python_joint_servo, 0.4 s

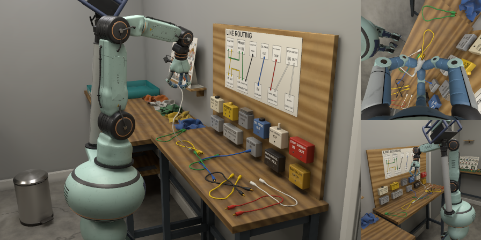R joints -20 -12 109 12 71 16, 312 168 329, 0 25 -97, 100 0 0, 10, tips 0 -16 132, 8 6 130, -10 7 131. Torso joints 280. Base. Camera -287 -1497 714, 32 90 -29, 94 -35 -2
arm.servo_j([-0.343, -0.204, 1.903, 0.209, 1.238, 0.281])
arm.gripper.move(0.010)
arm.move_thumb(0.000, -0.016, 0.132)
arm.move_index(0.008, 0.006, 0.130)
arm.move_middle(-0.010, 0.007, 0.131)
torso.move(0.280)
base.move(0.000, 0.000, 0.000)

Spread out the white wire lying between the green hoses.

arm.servo_j([-0.300, -0.182, 2.059, 0.138, 1.095, 0.238])
arm.gripper.move(0.000)
arm.move_thumb(0.000, -0.008, 0.127)
arm.move_index(0.005, 0.000, 0.127)
arm.move_middle(-0.005, 0.000, 0.126)
